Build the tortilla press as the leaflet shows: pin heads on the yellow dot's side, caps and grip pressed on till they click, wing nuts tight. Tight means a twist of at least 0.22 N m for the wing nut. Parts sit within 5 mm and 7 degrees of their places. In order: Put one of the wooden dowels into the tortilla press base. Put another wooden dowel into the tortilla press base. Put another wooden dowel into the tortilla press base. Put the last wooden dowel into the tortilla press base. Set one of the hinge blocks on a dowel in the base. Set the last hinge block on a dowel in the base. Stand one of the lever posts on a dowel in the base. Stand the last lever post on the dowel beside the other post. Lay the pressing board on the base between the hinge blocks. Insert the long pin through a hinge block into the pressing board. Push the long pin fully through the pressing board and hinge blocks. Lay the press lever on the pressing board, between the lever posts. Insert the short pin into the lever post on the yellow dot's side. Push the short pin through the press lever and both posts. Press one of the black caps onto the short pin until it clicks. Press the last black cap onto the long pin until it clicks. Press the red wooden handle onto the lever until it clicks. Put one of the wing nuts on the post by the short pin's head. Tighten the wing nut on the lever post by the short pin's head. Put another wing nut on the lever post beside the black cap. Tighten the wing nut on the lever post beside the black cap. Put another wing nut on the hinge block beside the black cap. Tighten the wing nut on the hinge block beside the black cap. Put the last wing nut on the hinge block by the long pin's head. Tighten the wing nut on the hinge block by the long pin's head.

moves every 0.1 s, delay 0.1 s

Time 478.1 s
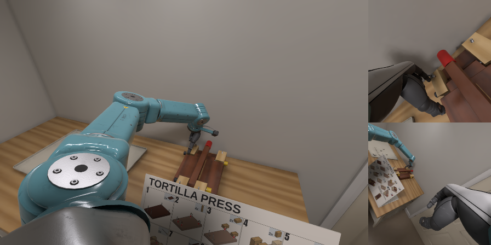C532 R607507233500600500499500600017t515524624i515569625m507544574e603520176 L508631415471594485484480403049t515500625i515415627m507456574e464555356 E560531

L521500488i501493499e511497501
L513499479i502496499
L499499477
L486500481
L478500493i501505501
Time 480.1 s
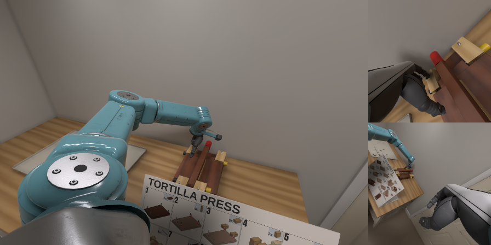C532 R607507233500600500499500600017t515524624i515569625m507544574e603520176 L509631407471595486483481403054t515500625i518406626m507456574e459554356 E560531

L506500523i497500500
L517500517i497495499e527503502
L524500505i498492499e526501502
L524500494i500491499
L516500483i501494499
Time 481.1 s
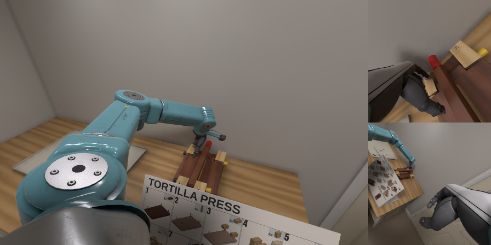C532 R607507233500600500499500600017t515524624i515569625m507544574e603520176 L512631407471595486484481403056t515500625i516400624m507456574e462553356 E560531

L484501520i498508501
L495500525
L510500522i498498500
L520500514i498494500
L522501501i499492499
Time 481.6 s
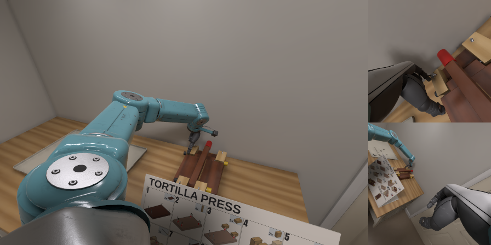C532 R607507233500600500499500600017t515524624i515569625m507544574e603520176 L508631415471595485484480403049t515500625i515414626m507456574e464554356 E560531

L520500490i500494499
L513500487i501496499
L506499489
L501499490i502501500
L499500491i502504501
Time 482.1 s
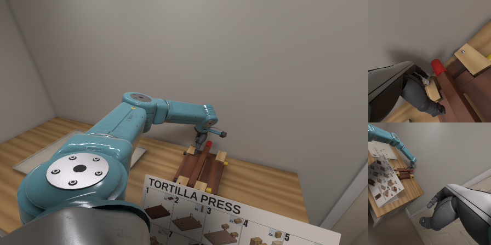C532 R607507233500600500499500600017t515524624i515569625m507544574e603520176 L515631412471595485485480403055t515500625i513402624m507456574e468555356 E560531

L499500494i502506501
L500500497i502508502
Li502509502
Li501511502
Li501511502
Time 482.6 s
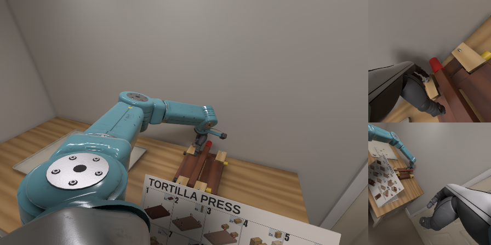C532 R607507233500600500499500600017t515524624i515569625m507544574e603520175 L514631409471595486485481403056t515500625i515401624m507456574e466555356 E560531

Li501512502
hold
Li500512501
L498500496
L496500494i500512501
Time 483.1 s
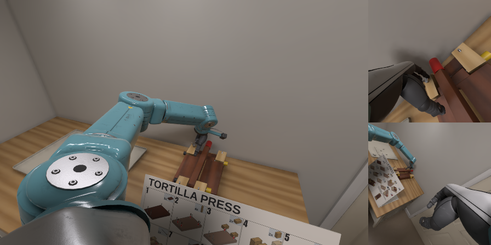C532 R607507233500600500499500600017t515524624i515569625m507544574e603520175 L514631409471595486484481403054t515500625i516404625m507456574e466555356 E560531

hold
Li499512501
hold
Li499513501
hold
L499501500i499514501
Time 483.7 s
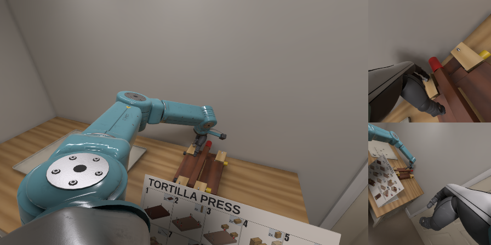C532 R607507233500600500499500600017t515524624i515569625m507544574e603520175 L514631408472595486484481403054t515500625i516405625m507456574e464554356 E560531

L502500503
L503493503
L501482501500498500500t500501500
L498476501500493497500t500497499i499500500
L498477502501485493500t501493495i500493500e492489500
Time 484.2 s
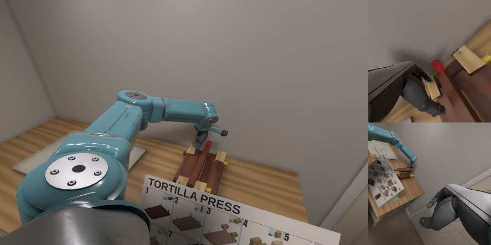C532 R607507233500600500499500600017t515524624i515569625m507544574e603520176 L515626410472595485486481403048t515500625i515417626m507456574e465554356 E560531

L498478503502476489500t500489487i500492499
L496475504504470487500t500488483
L495475508506466485500t500490487
L494479514508463485500t501489494i500499500
L494493517511462486500t501490498
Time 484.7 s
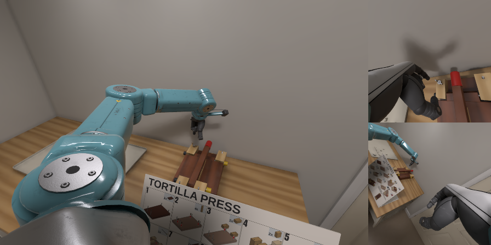C532 R607507233500600500499500600017t515524624i515569625m507544574e603520176 L514614412502599486530486406036t516483607i515408625m507456574e460550356 E560531

L494509518513462488500t501496499
L495521516514462489500
L497527512516462491500t500501500e521512500
L498529508517463494500e528515499
L500529504517465496500e535519498
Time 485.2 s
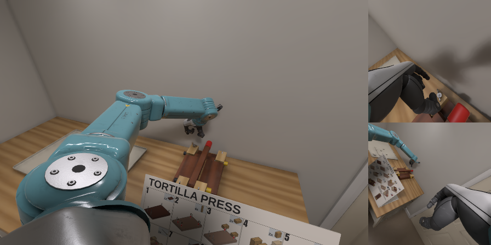C532 R607507233500600500499500600017t515524624i515569625m507544574e603521176 L512622421521596520582494443030t517477606i515408625m507456574e465554356 E560531

L501527501515469498500t499504500i500501500e537521495
L502521500512475499500t500498499i501513501m500500499
L501514499508483500500t500502500i500503499m500500501
Lt500499500i500505489
Li500506482
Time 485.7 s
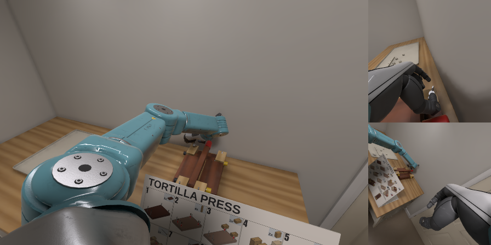C532 R607507233500600500499500600017t515524624i515569625m507544574e603520176 L512632423508588546599500483028t517478606i515415625m507456574e482563354 E560531

Li501508485
L500500500i501509492
Li501510498
Lt500504500i501505500
Li501505500
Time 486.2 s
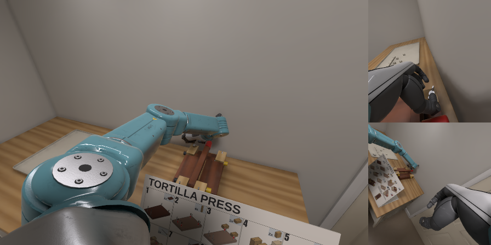C532 R607507233500600500499500600017t515524624i515569625m507544574e603520176 L512632423508588546599500484020t516478606i517430607m507456575e483563354 E560531

Lt500496499i501505498m500500499
Lt501485496i502513494m500500497
Lt501497500i500501500m499500500
Lt501499501m500500501
Lt500500501i500500502m500500501
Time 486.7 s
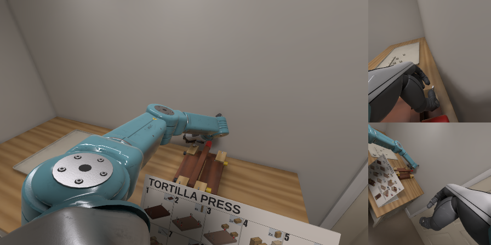C532 R607507233500600500499500600017t515524624i515569625m507544574e603520176 L512632423508588546599500483011t517472605i518437605m506457573e483563354 E560531

Lt500502501i500498502
Lt500500501i499498501
hold
Lt500499500
hold
hold
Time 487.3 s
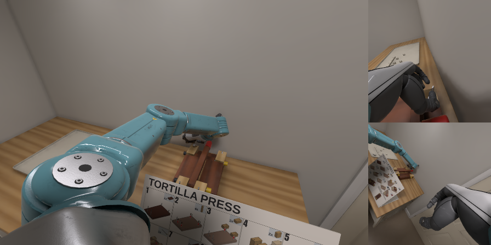C532 R607507233500600500499500600017t515524624i515569625m507544574e603520176 L512632423508588546599500483013t517472607i517433608m506456574e483563354 E560531

L500505500
L500511500
L501513500
L500512500500502500500t500499500
L500507500500513500500t500497499i500503499
L498503501501525500500t500498500i500502500
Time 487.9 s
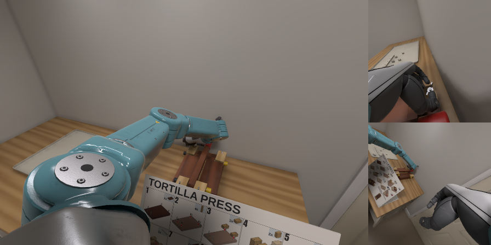C532 R607507233500600500499500600017t515524624i515569625m507544574e603520176 L512637423509588546598500482012t517472606i517433608m506456574e484566353 E560531

L498501501500534500500t500497499i500503499
L499500501500540500500t501494498i501506498m500500497
L500500501500542500500t500493497i501507497
L500500501500543500500m500500497e460483499
L501500501499543500500t499495498i501506498m500500497
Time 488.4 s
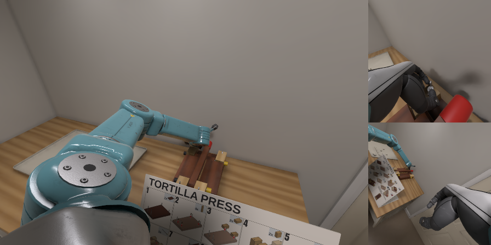C532 R607507233500600500499500600017t515524624i515569625m507544574e603520176 L512638423532588534572501430009t519470606i518435607m506456572e462560355 E560531

L501500501499540499500t499496498i501505499m500500497
L502499500500526499500t498496498m500500497
L502499500500511499500t497496498i501504499m500500497
Lt496496498m500500497
Lt496497498i501503500m500499498
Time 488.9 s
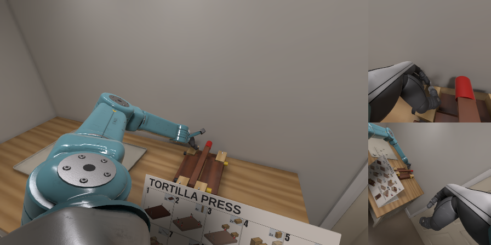C532 R607507233500600500499500600017t515524624i515569625m507544574e603521175 L512638423545588513527501404010t522471607i518435607m506456567e451556353 E560531

Li500503500
L503499499500494500500t496498498i500502500m500500501
L504499499500481500500t496499498i500501500m500501504
L503493499500478499500t496501499i500499500m500500506
L502484499500487499500t497502499m500500506
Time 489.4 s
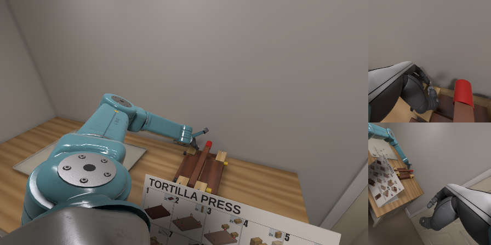C532 R607507233500600500499500600017t515524624i515569625m507544574e603521175 L513638422542588520542500409010t519470606i517435608m506457568e453556354 E560531

L499477499499496501500t499504500i500498500m500500505
L494476498497498505500
L490479497495499510500t500501500m500500502
L488485496491499516500
L488489495489499520500
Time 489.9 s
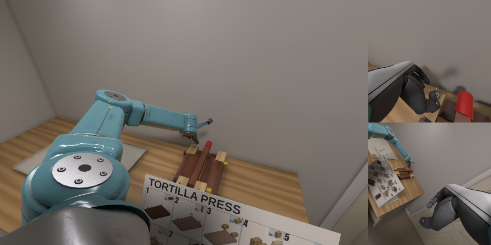C532 R607507233500600500499500600017t515524624i515569625m507544574e603521176 L510627421532593519549501413014t517474606i517432608m506456574e451553354 E560531

L488492495487499522500
L485493494489500520500
L484492493492500514500
L486493494496500508500
L493496497498500503500
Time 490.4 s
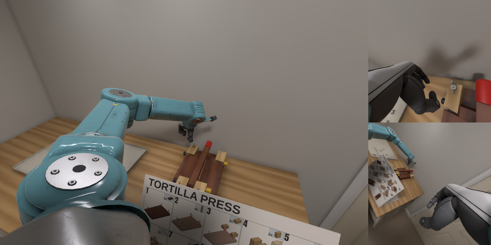C532 R607507233500600500499500600017t515524624i515569625m507544574e603521176 L501623418502600501549500413014t517473606i517432608m506456574e456552355 E560531

hold
hold
L500501500
hold
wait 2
Le498507499
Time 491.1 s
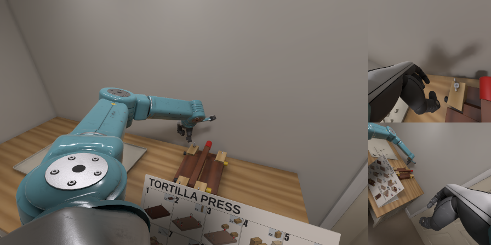C532 R607507233500600500499500600017t515524624i515569625m507544574e603521176 L500622417500600500549500413014t517473606i517432608m506456574e455551355 E560531

hold
Le497510498
Le498511498
Le498512498
Le499511498
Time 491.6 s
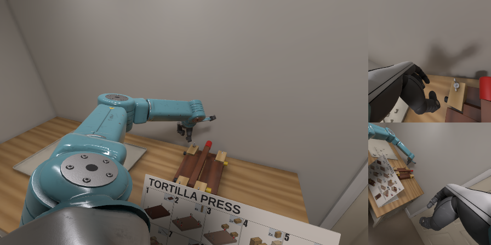C532 R607507233500600500499500600017t515524624i515569625m507544574e603520176 L500622417500600500549500413014t517473606i517432608m506456574e454555354 E560531

L501500500e499510498
Le499512497
Le499513497
Le500514497
Le500515496
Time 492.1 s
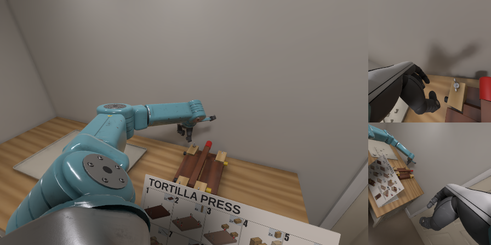C532 R607507233500600500499500600017t515524624i515569625m507544574e603521176 L500622417500600500549500413014t517473606i517432608m506456574e453561353 E560531

Le501516496
Le502517495
Le503519494
hold
hold
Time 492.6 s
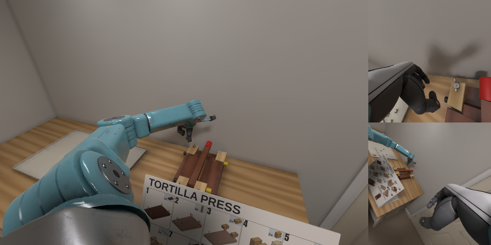C532 R607507233500600500499500600017t515524624i515569625m507544574e603521176 L500622417500600500549500413014t517473606i517432608m506456574e454570350 E560531

hold
hold
L500501499494497494500
L500503497486493488500
L500508491479490482500
L500513483475488479500
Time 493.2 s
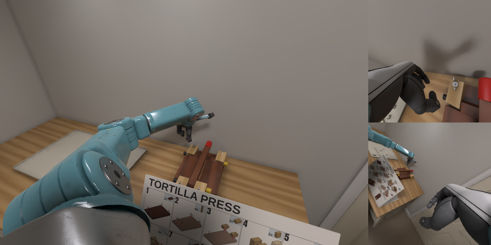C532 R607507233500600500499500600017t515524624i515569625m507544574e603521176 L500623416509599491553488416014t517473606i517432608m506456574e454571350 E560531

L495517475473486477500
L488518469471486476500
L474515466472487476500
L460509466475488478500e460506483
L451499471482491484500
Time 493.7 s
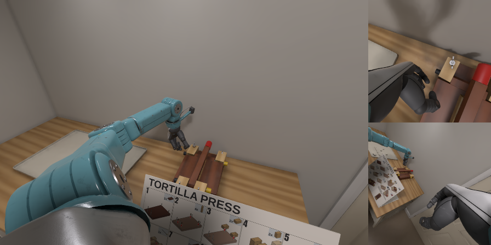C532 R607507233500600500499500600017t515524624i515569625m507544574e603521175 L497630401552573455552431449014t517473606i517432608m506456574e447573347 E560531

L448492476488494491500
L447487478496499498500
L446488475504503504500
L444492473510505509500
L442500471514506513500
